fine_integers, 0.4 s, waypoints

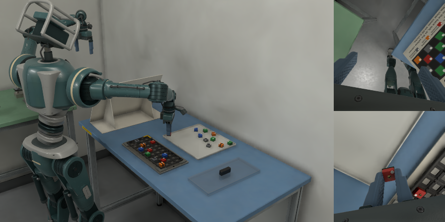R 431 -403 62, 0 0 -100, -91 -42 0, 20. L 479 250 408, 0 0 -100, 0 -100 0, 110. Base. Camera -972 -1333 910, 76 51 -40, 56 -83 0
43058,-40307,6174,-26425,16984,-34,2009,47941,25048,40757,31414,12,5,11000,0,0,0

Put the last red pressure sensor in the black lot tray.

36654,-36186,6174,-31101,4164,91,1610,47908,25060,40810,31415,11,11,11000,24,63,-7
